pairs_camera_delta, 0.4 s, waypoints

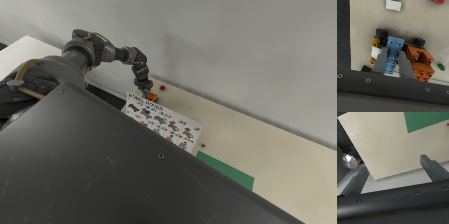R 568 182 221, 0 47 88, -85 -47 25, 110. L -154 -135 929, 0 47 88, 91 37 -20, 24. Base. Head 32 62. Camera 830, 0 -47 -88

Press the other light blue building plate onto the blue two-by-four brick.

R: position x=+0 y=+0 z=+0 | L: position x=-1 y=+6 z=+9 rotation rx=+0.0 ry=+0.2 rz=+0.4 grip=-14 | base forward=+0 left=+0 turn_left=+0.0 | head pan=-0.7 tilt=+0.0
